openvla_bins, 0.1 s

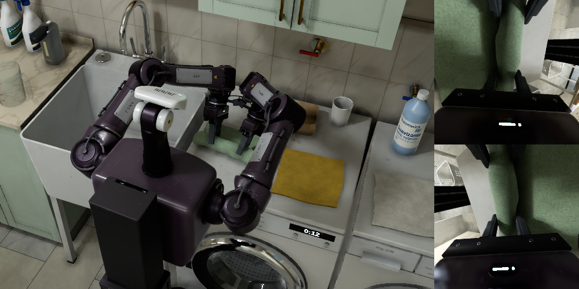R 87 19 1850, -36 87 34, 39 -19 90, 37. L -11 -18 1884, -10 96 26, -38 20 -90, 36. Base. Camera 1361, 1 -71 -70

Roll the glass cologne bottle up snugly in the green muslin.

128 130 130 128 128 128 73 128 129 129 128 128 128 71 128 128 128
